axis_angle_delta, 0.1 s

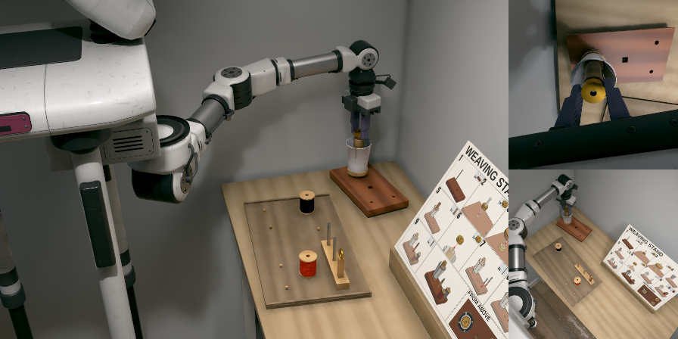R 802 354 1004, 0 0 -100, 31 -95 0, 31. Base. Camera 207 -1185 1857, 16 85 -51, 98 -21 -4

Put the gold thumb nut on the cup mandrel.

position: -0.1 0.0 0.1; rotation: 0.11 0.97 0.22 0.1; gripper: 4.6
